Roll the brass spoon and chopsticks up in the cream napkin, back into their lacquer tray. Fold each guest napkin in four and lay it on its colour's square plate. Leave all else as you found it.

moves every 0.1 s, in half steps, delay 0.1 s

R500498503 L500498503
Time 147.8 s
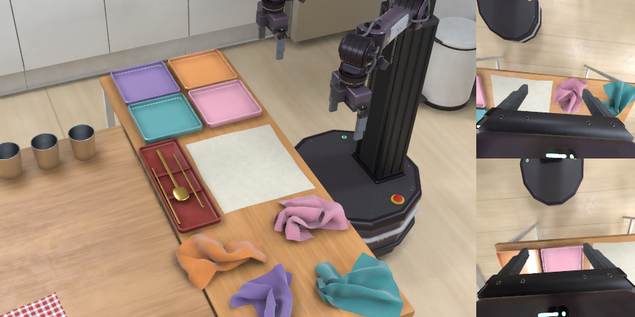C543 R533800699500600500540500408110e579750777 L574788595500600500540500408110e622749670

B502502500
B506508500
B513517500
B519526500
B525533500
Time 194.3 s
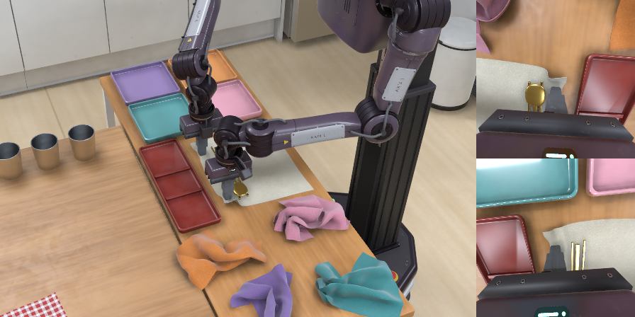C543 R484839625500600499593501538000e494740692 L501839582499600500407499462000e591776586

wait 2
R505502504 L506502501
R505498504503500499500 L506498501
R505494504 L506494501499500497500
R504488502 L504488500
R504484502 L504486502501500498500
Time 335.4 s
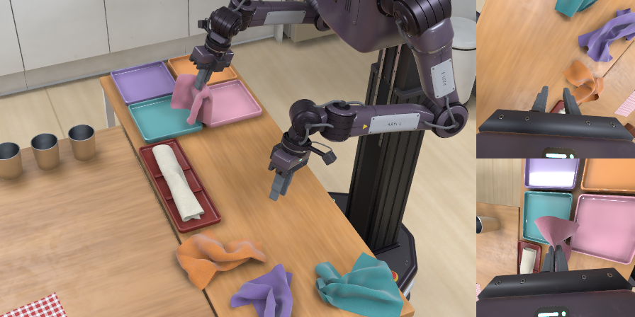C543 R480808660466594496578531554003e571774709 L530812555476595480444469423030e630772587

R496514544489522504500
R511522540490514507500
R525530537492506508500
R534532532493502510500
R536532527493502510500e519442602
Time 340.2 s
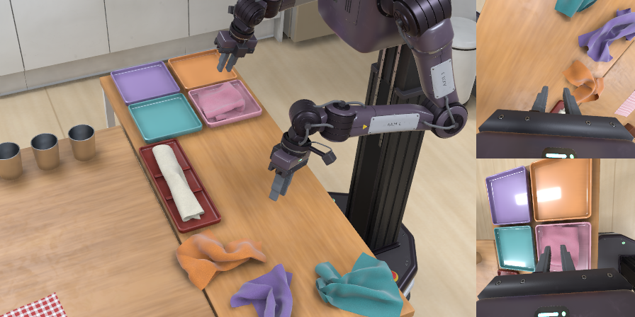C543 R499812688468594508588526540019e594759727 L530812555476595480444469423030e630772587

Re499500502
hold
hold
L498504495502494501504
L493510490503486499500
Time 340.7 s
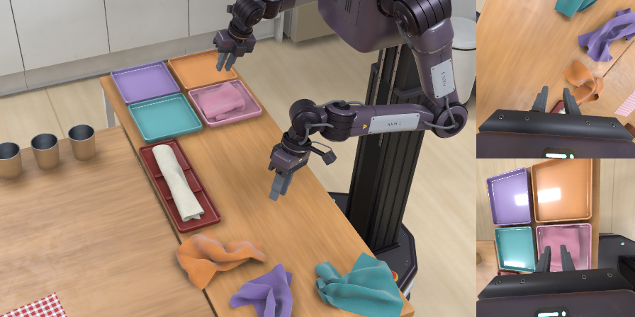C543 R498812688468594509588526540019e594759727 L530812555476595480444469423030e630772587

L489516484503480497500
L487522479505476498500
L487524479505472498500
L487522479505472498500
L487522479504472500500
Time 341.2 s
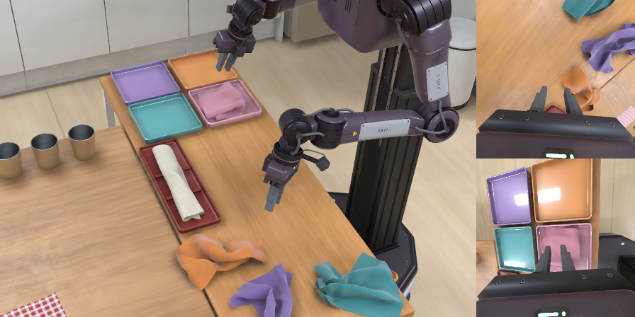C543 R498812688468594509588526540019e594759727 L527817551482596479460473412034e624774583

L488522482505472498503
L488522482505474498500
L488522482505474498500
L490520483505474498500
L489518484505474498500
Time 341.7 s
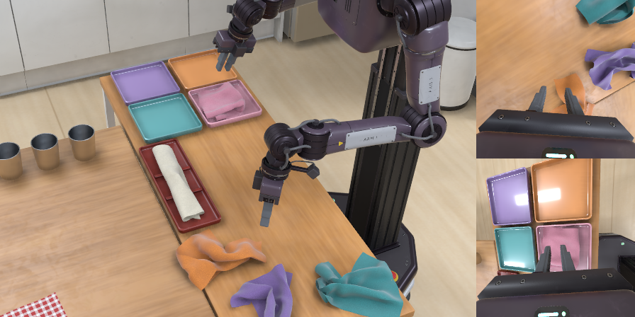C543 R498812688468594509588526540019e594759727 L523823545489597480484479404037e616776581

L488524484511476496500
L485532485515480496504
L488534488519482495500
L491532492520484494500
L495526498516488494500
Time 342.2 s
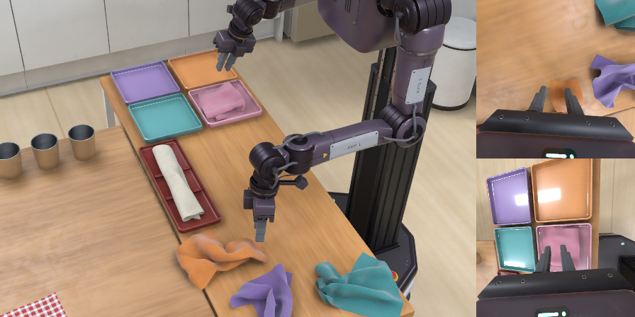C543 R498812688468594509588526540019e594759727 L519831541496600491504491401037e604777583

L496518498511492496497
L501510498
hold
hold
hold
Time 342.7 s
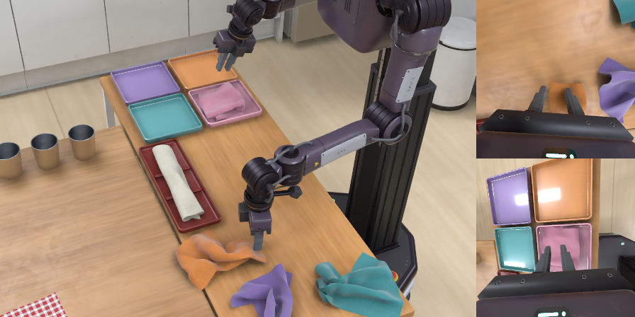C543 R498812688468594509588526540019e594759728 L518836540500600500510500401038e597777585

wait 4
L503498499
hold
hold
hold
L501506498
L502518496
L502522496
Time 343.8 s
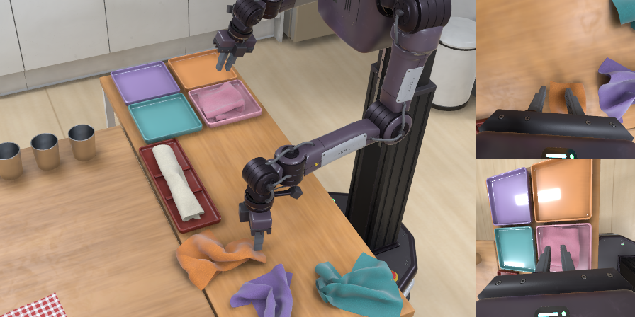C543 R498812688468594509588526540019e594759727 L518836540500600499510499401038e597777585

L501512498
L500506500
hold
L502504501502500501495
L503504499
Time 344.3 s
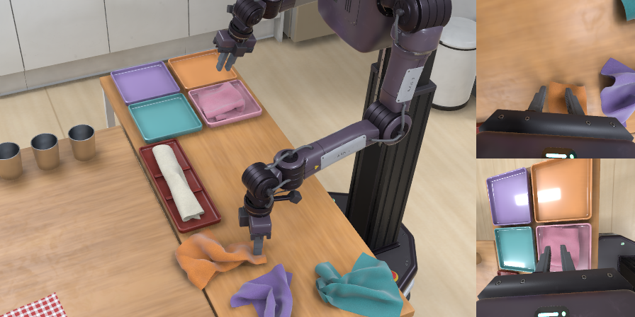C543 R498812689468594509588526540019e594759728 L518839539500600499510499401038e597776584

hold
hold
L502504501501500498495
L503504499
L503504499502500501495
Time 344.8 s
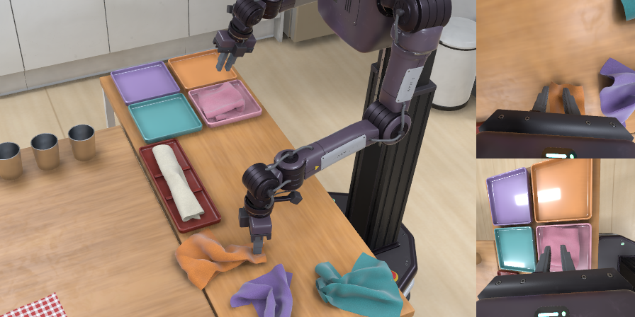C543 R498812688468594509588526540019e594759727 L518839539500600499511499401028e596776584

hold
hold
L502504501
L502502501501500498496
L503504499
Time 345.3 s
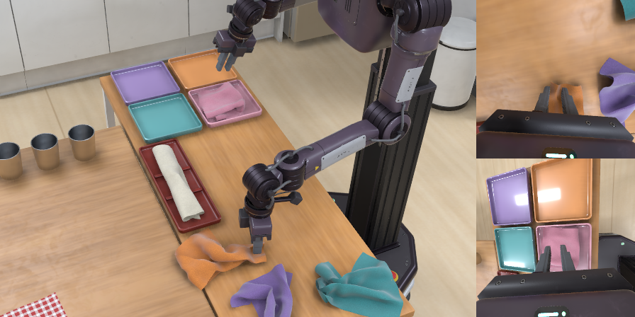C543 R498812688468594509588526540019e594759727 L518839539500600500511500401023e596776584

L503504499500500500495
L503504499
L503504499502500501496
hold
L504504502501500498497
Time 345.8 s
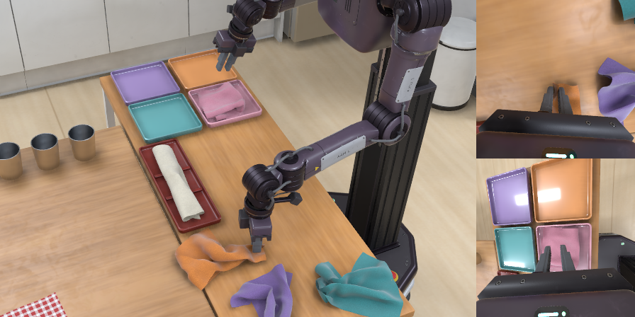C543 R498812688468594509588526540019e594759727 L518839538500600500511500401010e596776584

hold
L502504501500502500506
hold
L504504502
hold
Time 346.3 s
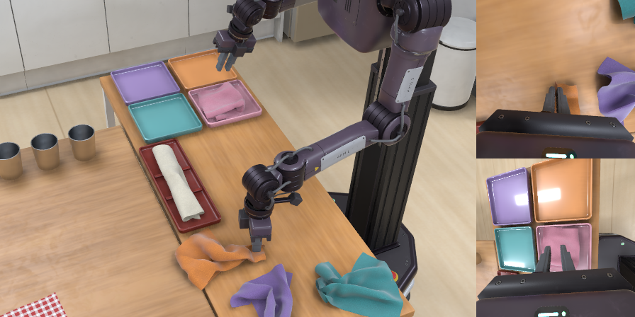C543 R498812688468594509588526540019e594759727 L518839538500600499510499401004e596776584

hold
hold
hold
hold
hold
hold
hold
hold
L504506502
hold
L504504502
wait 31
L504506500503500499495
L503504499503500499495
L503504499500500500495
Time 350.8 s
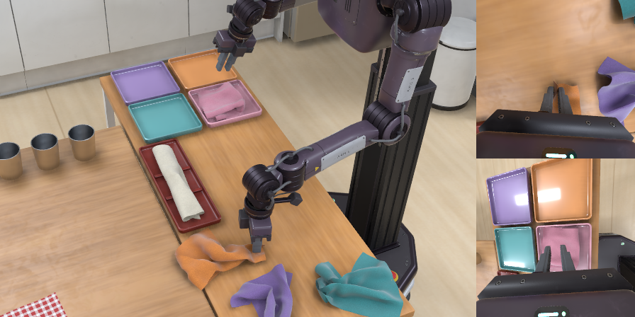C543 R498812688468594509588526540019e594759727 L518839538500600500510500401009e596776584

hold
hold
hold
L506488501497502501500
L506470501494506504500
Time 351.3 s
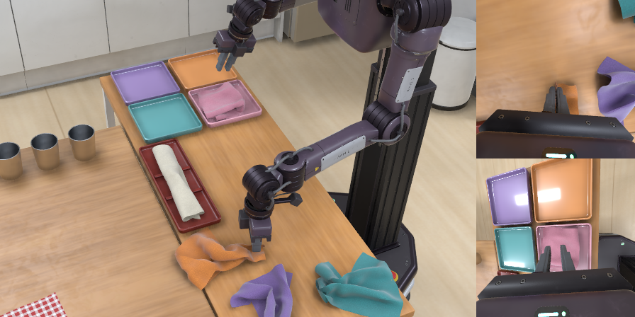C543 R498812688468594509588526540019e594759727 L518839538499600499510499401002e596776584

L506448501490508507500
L507438503488512508500
L507436503487516510500
L507438503487518510500
L508438506486522511500
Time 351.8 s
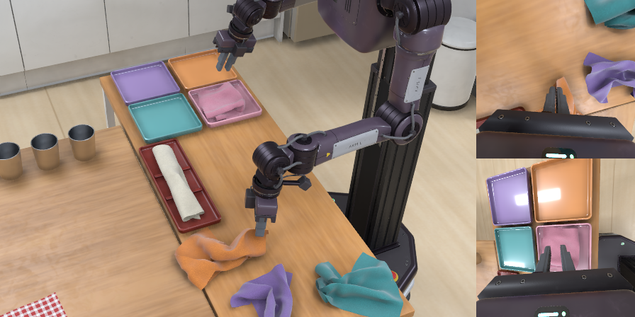C543 R498812688468594509588526540019e594759727 L520824538491599489500489401002e604777585

L509436508484524511500
L509434508484524511500
L509434510486524511500
L505436513486524511500
L502438516485522509500
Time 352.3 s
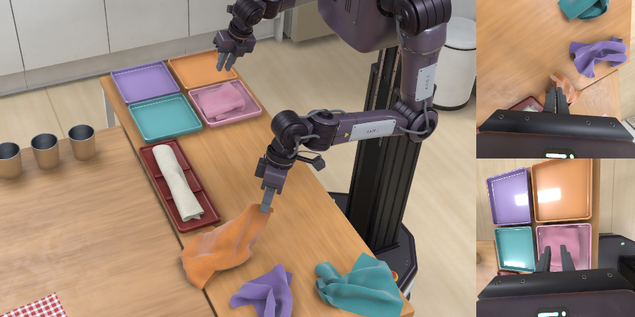C543 R498812688468594509588526540019e594759727 L522806540477595479479474406002e613777587

L502438516485522509500
L502440516486524511500
L500440520486524511500
L497438521484524511500
L494442524485524509500
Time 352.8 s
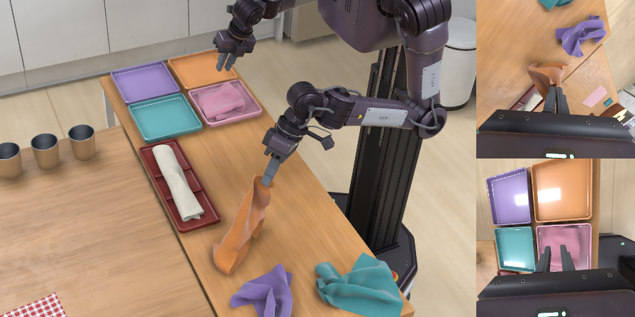C543 R498812688468594509588526540019e594759727 L522789545463589473463459417002e619776589

L491446526485524509500
L488446532486524507500
L486444537484524506500
L479446543484526506500
L475452546485526504500
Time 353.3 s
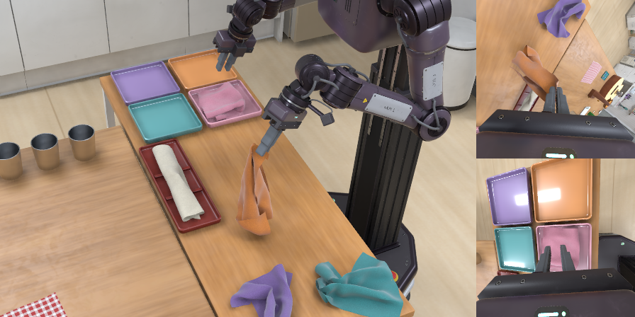C543 R498812688468594509588526540019e594759727 L518774554450581470448445435002e621775587

L475456548487524505500
L474458550487522505500
L470466554487522501500
L467474555487520499500
L467482555487520499500
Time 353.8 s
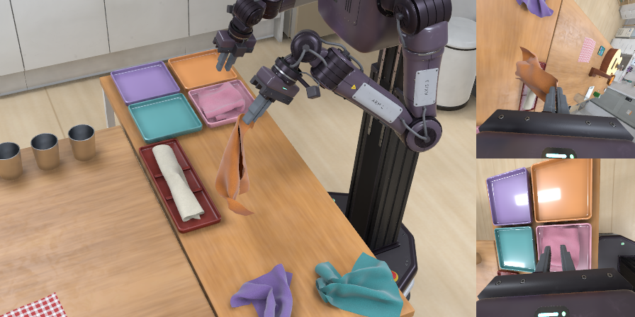C543 R498812688468594509588526540019e594759727 L510763568442576472438436455002e613776577

L470484554490520498500
L476486544492516499500
L486488533494510499500
L495494515
L500498504500502500500
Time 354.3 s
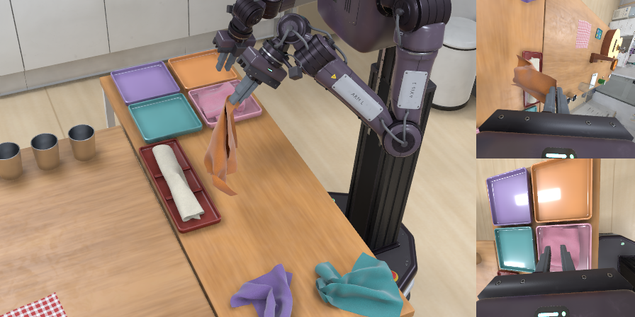C543 R498812688468594509588526540019e594759728 L503760580439575473432433470002e601775571

hold
hold
hold
R500498496497500501500
R494500484491504505500
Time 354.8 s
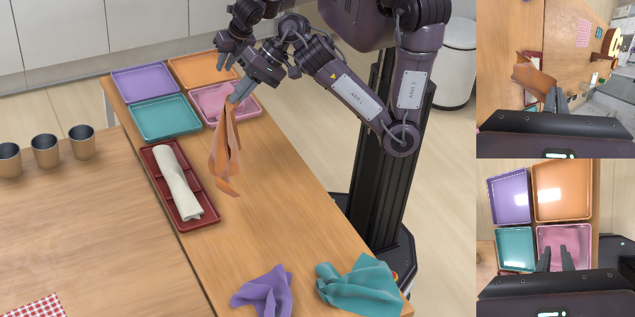C543 R498812688468594508588526540019e594759727 L503760580439575473431434470002e601775571

R486502463484508511500
R477502442473512517500e473498527
R471500426463516519500e471498527
R471496411454518519500e470500524
R478492396444520517500e466498527
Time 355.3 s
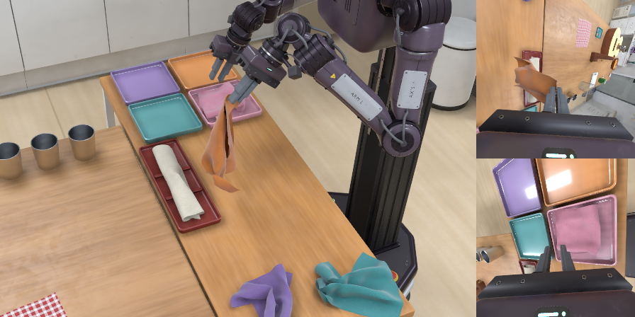C543 R492813674457590491587544522019e589759731 L503760580439575473431434470002e601775571

R488488388435522513500e463496530
R497484387431520507500e460492531
R510480393428518501500e458490532
R522476400426516494500e457486534
R532478416429512487500e455486533
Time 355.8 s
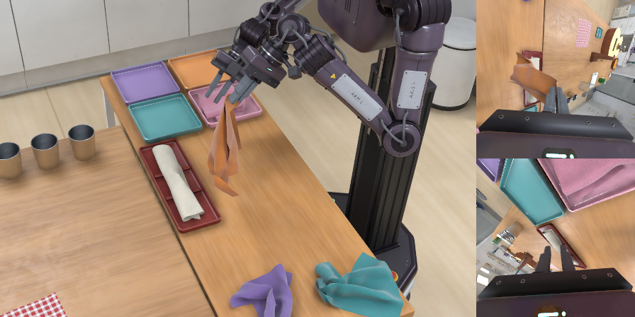C543 R490809644445568451583549474019e579757739 L503760580439575473431434470002e601775571

R539476430434508482500e458484532
R544478445439504480500e460484526
R542480459448500479500e466484522
R538484473460498482500e470486518
R530488482470498485500e477490512
